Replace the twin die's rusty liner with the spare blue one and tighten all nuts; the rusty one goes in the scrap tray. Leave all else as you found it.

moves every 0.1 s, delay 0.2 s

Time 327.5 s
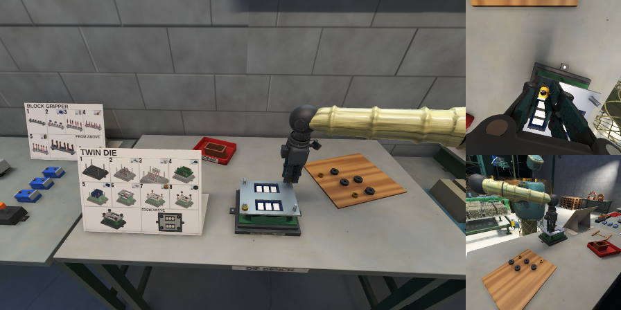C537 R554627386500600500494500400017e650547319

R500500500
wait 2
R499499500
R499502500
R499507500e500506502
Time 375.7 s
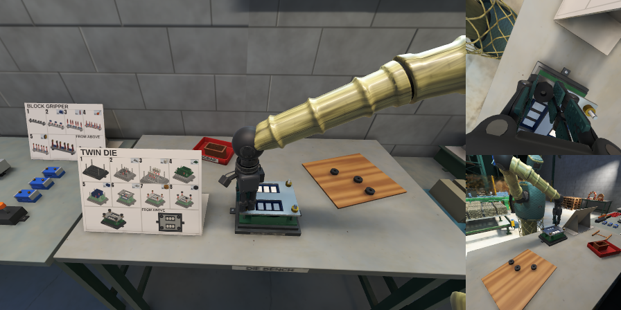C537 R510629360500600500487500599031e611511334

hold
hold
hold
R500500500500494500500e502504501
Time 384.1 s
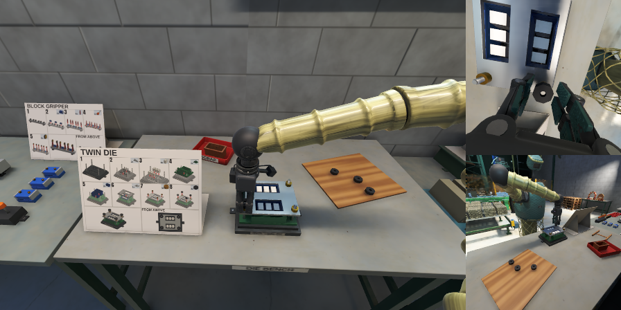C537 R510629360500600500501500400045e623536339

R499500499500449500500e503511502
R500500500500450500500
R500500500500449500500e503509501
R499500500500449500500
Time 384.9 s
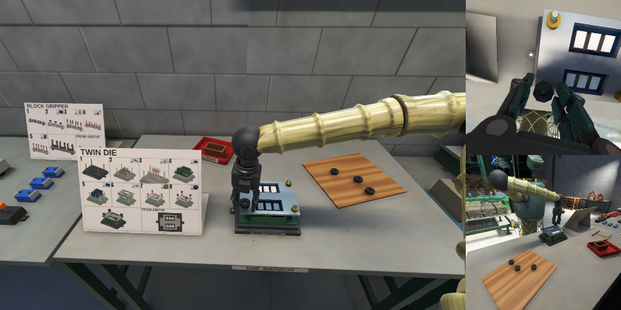C537 R510629360500600500600500501045e625543340

hold
hold
hold
R500500500500516500500e501501500
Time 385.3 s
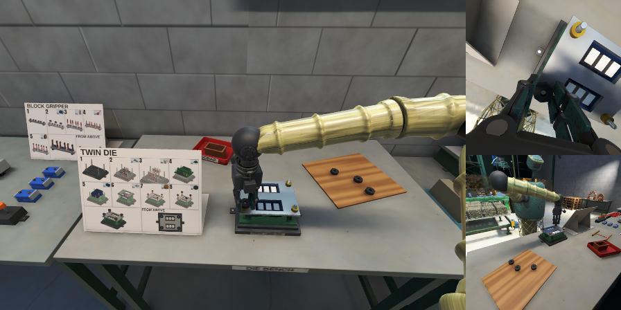C537 R510629360500600500599500514031e625543340

R500500500500537500500
R500500500500550500500e499494499
R500500500500553500500
R500500500500553500500e499491498
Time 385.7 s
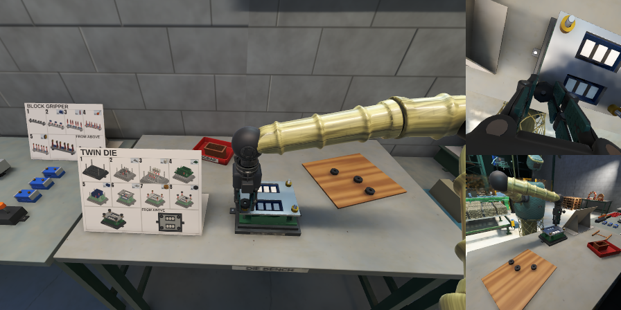C537 R510629360500600500598500480031e624541340

R500500500500553500500e499492498
R500500500500553500500e499492498
R500500500500553500500e498490498
R500500499500553500500e497491498
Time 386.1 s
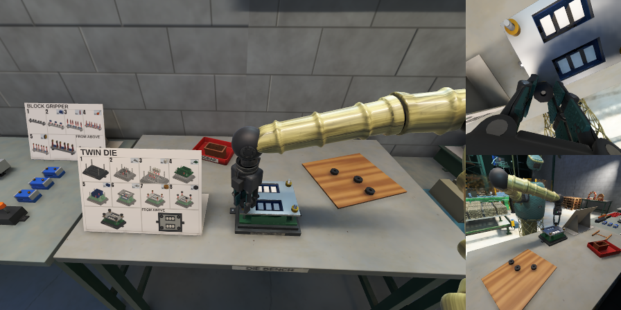C537 R510629360500600500554500416031e623537339

R500500499500553500500e497491498
R500500499500552500500e496490498
R500500499500552500500e496489498
R500500499500553499500e495489499
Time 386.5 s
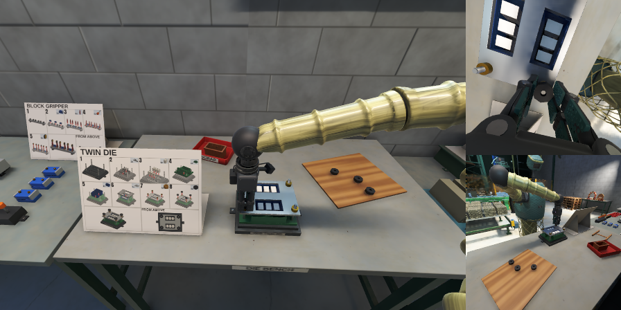C537 R510629360500600500469500405031e622533338

R501500499500553499500
R501500499500553500500e495488497
R501500499500553499500e495489498
R501500499500553499500
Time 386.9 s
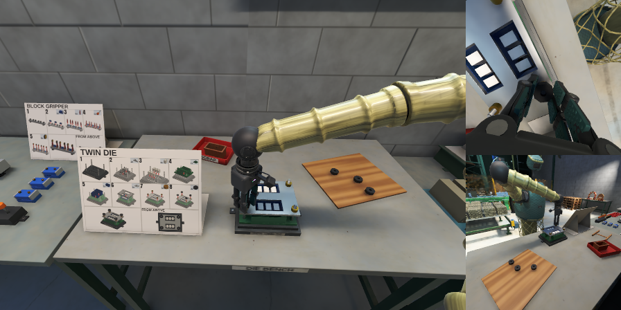C537 R510629360500600500411500455031e620528338

R500500499500553499500e493486498
R500500499500553499500
R501500499500553500500e492487497
R501500499500553499500e493487497
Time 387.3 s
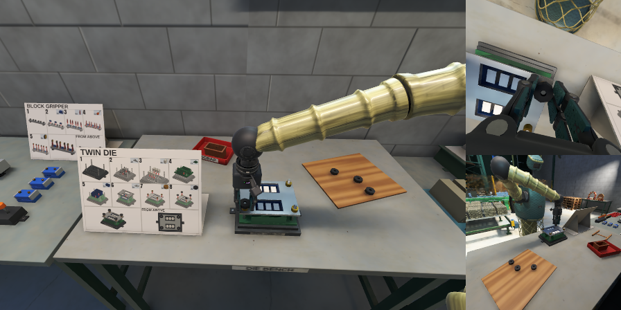C537 R510629360500600500403500522031e617523336

R501500499500552499500
R500500499500537500500e494488497
R500500499500516500500
hold
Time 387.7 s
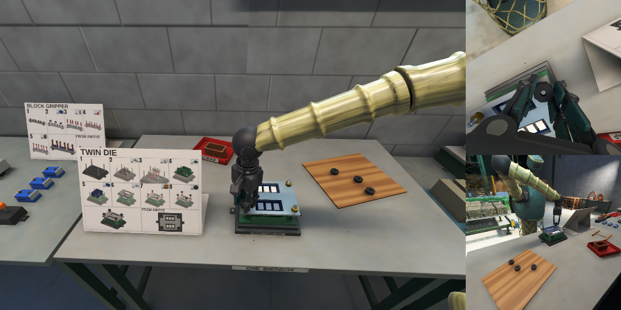C537 R510629360500600500445500583031e614517335

hold
R500500499499500500517
hold
R500500500
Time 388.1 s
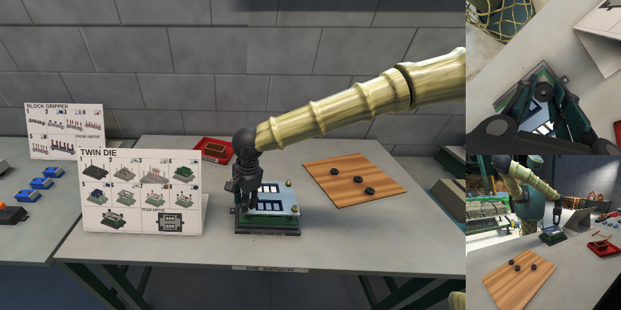C537 R510629360500600500451500587034e614517335

hold
R500498500
R500491500
R501484501501499500500
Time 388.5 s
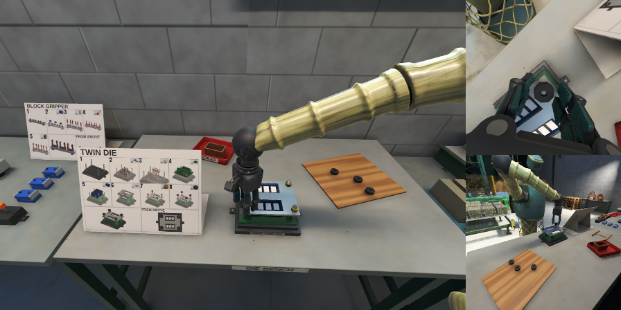C537 R510629360500600499451500587048e614517335

R505478503501497500500e509493490
R511478506500494499500e516498489
R523485514499487500500e525506487
R534494521500481500500e531514486
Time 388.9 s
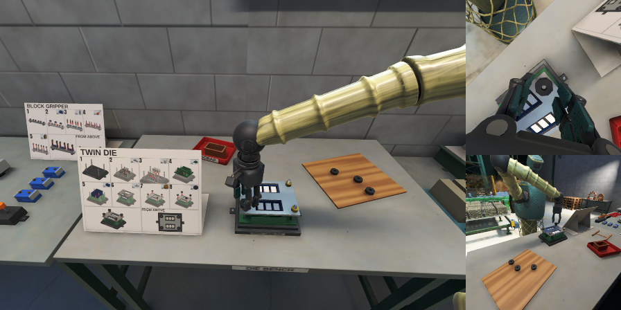C537 R512622361500600500448500586048e619515331

R543499527500476500500e536520485
R547501529500473500500e535523484
R548501530500472499500e534522483
R548501530500472499503e531520483
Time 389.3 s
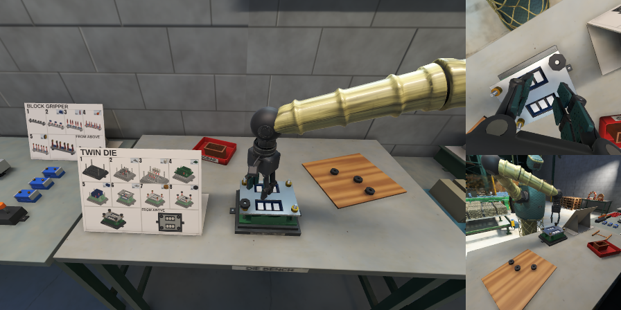C537 R530619372499600500422500562048e633522324

R549500531500473500500e528519483
R549500531501473499500e525518483
R549500530501472499500e521517485
R548501530500472499500e519516487
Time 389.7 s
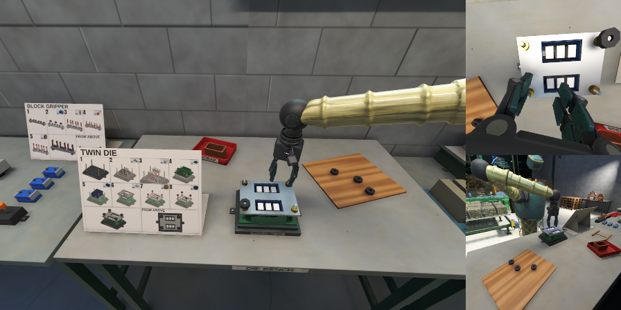C537 R552619384499600500403500526051e646531316

R548504531500472499500e516516489
R548509531501472500500e514517491
R547514530501472500500e511517494
R546518529501472499500e509517496
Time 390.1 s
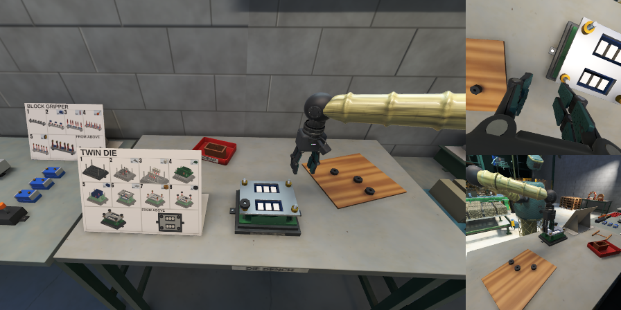C537 R573621397499600499401499484051e653539311

R544521528501472499500e506517499
R544523528501472499500e505518501
R544523528501472499500e503517503
R543524527501472499500e502515503
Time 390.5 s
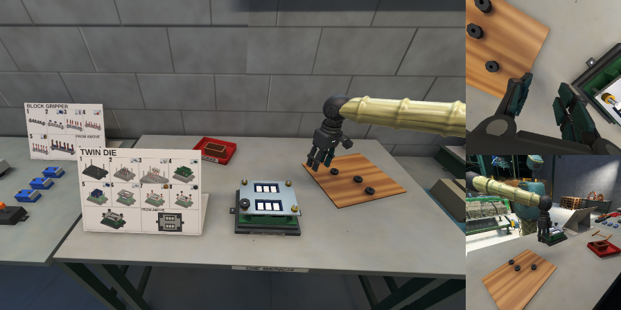C537 R594630409500600499417499445051e656546310

R542523527501473500500e500515505
R538521525501476500500e499514506
R529516520501481499500e498511506
R520511514501486499500
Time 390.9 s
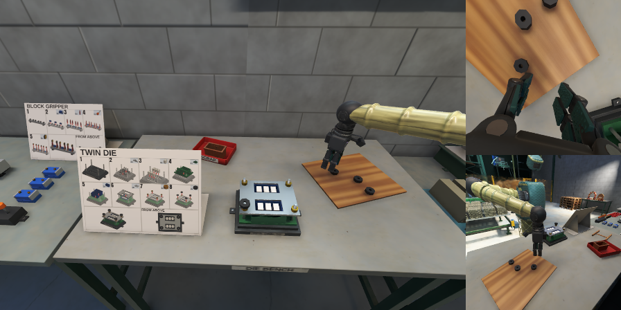C537 R610639418499600499441499419051e657553312

R511506508501491499500
R506503505501495499500
R503501503
R501501502500499500500
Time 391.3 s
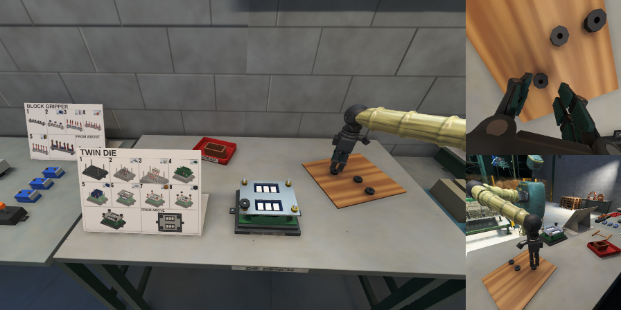C537 R619644423500600500457500410051e656555314

hold
hold
hold
hold
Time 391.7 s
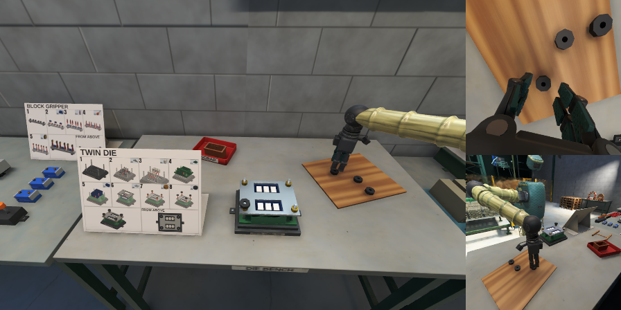C537 R620644424500600500458500409051e656556314

hold
R499504499
R499510499500501500497
R500518500
R500522500
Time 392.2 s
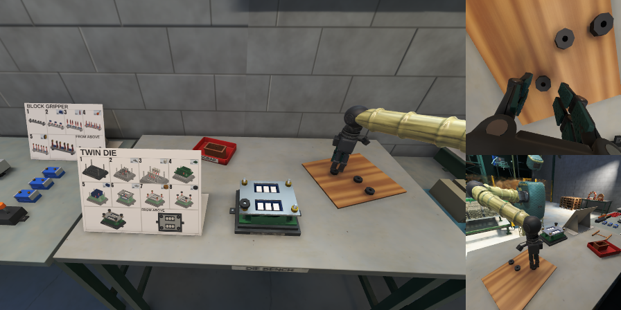C537 R620647424500600500457500410048e656556314

R499519499
R499512499e501507500
R499505499
hold
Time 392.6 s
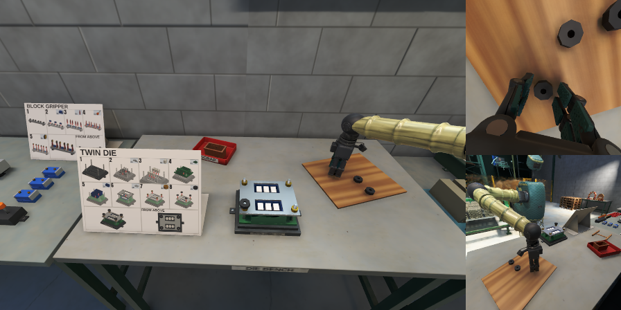C537 R620655424500600500457500410048e655559316

hold
R500499500501500500472
hold
hold
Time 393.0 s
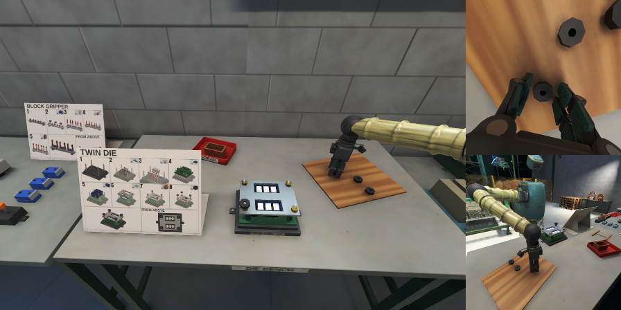C537 R620655424500600500457500410048e655560315

hold
hold
hold
hold
hold
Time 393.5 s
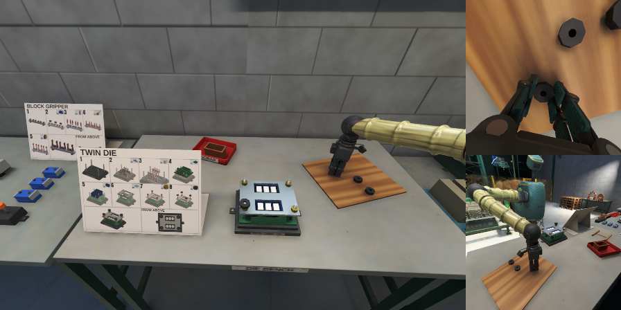C537 R620655424500600500457500410031e655560315

R499491500
R498482499
R495472497500496500500
R491468494499489500500e503490493
R481470488499477500500e503492494
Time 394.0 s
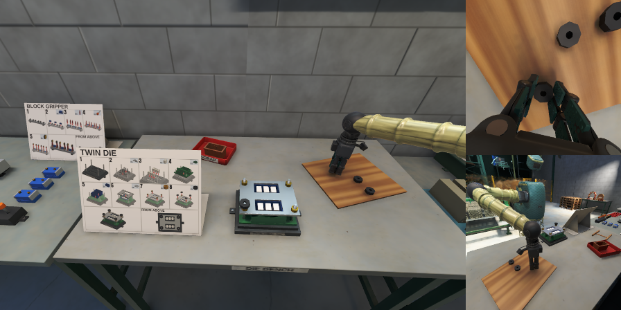C537 R619648423500600501459501409031e656557314

R471477481499465499500e504492492
R462478475500454499500e504492492
R456476472500447500500e504492492
R454475470499445501500e502492495
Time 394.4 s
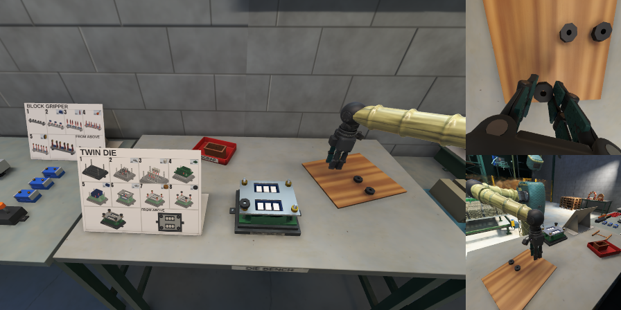C538 R608637416501600501507501400031e658553310

R454475470499444500500e500491497
R454475471499444500500e499493499
R454476470499444500500e497492501
R453479470499444501500e495492504
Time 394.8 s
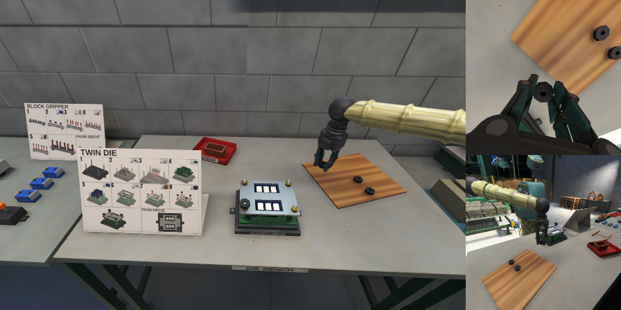C537 R588626404501600501579500438031e658549308

R453482469498444500500e493493507
R454488471499447500500e491495510
R457496473499451500500e491497511
R466500478499461501500e492499510
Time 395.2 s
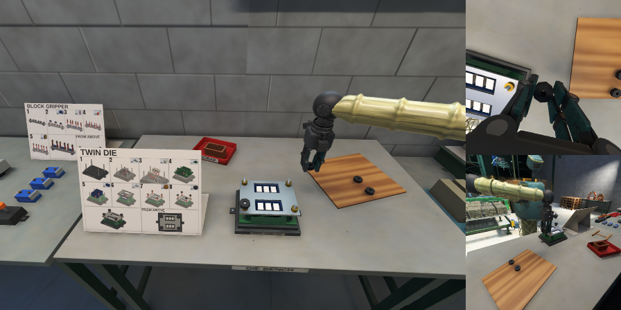C537 R568619392501600501599499515031e656546311

R476501484499472501500e493499508
R485501490499483501500e496500505
R490501494499490500500
R494501497500495500500
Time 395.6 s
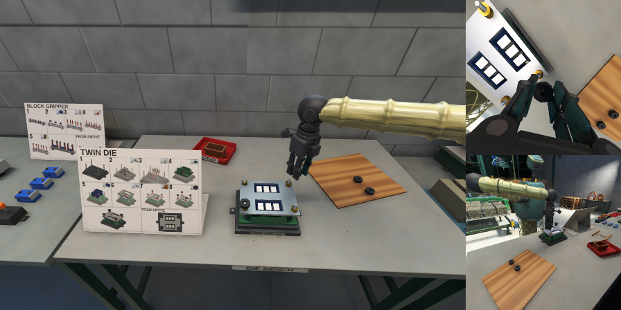C537 R557619384500600500582500558031e653546314

R497500498500498500500
hold
hold
hold
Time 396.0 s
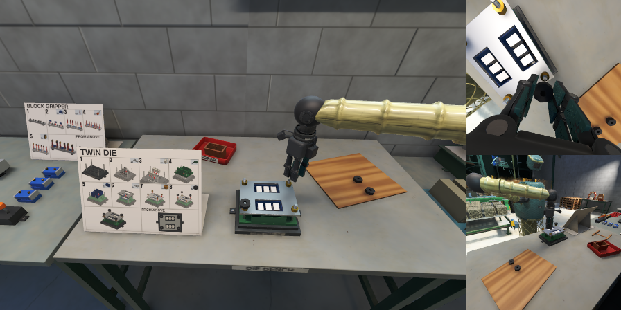C537 R556619384500600500580500560031e652545315

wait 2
R497504503
R495509506
R494512507
R495512505
